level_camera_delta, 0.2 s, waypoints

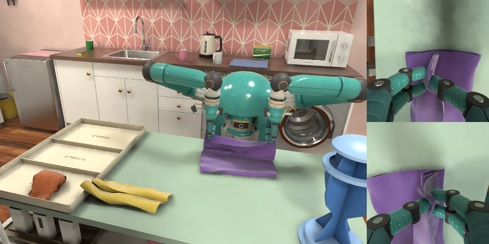R 116 510 998, 0 100 3, 18 -3 98, 0, tips 0 -6 141, 12 12 145, -12 11 145. L 354 498 949, 0 100 3, -18 3 -98, 1, tips 0 9 143, 12 -9 145, -12 -9 145. Base. Camera 1408, 0 41 91, 100 -1 0

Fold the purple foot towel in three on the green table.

R496514484500499500499t500515492i500483492m500483492 L494519482500499500499t500480489i500515493m500516493 B500500500
